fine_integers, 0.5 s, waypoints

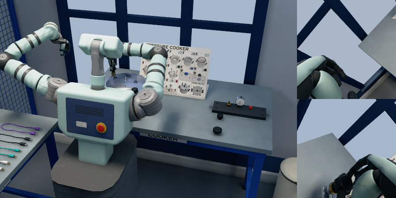R 507 106 1035, 0 0 -100, 100 6 0, 18, tips 14 18 90, 14 61 92, 5 37 55. L 465 377 1116, 0 0 -100, -100 0 0, 18, tips 14 -18 91, 14 -60 92, 5 -37 63. Base. Camera -1154 -606 1924, 82 25 -52, 28 -96 -1
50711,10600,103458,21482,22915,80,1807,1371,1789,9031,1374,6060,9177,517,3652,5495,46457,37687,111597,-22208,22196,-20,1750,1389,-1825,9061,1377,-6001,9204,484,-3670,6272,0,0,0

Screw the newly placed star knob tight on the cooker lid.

50615,10674,103491,26931,16086,26,344,1368,2449,8906,1483,5162,8911,518,3753,5263,46394,37822,111581,-22207,22197,-25,1751,1314,-1796,9058,1358,-5991,9196,480,-3648,6226,5,9,-3
